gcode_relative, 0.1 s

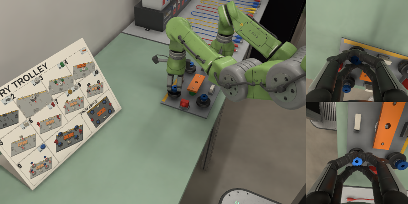R 405 -287 56, 0 0 -100, 99 14 0, 0, tips 20 -3 145, 18 8 144, -18 3 145, -18 -3 145. L 524 -111 54, 0 1 -100, 26 -97 -1, 0, tips 20 -1 144, 18 -7 146, -18 -4 146, -18 7 146. Base. Camera 235 685 785, 31 -65 -69, -90 -44 0

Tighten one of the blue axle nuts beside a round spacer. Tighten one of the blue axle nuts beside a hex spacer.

T1 G91 G1 X-0.7 Y-0.1 Z0.2 A0.2 B0.0 C-11.9 S0.0
T2 G91 G1 X0.6 Y0.6 Z0.0 A0.0 B-0.2 C-13.2 S0.0
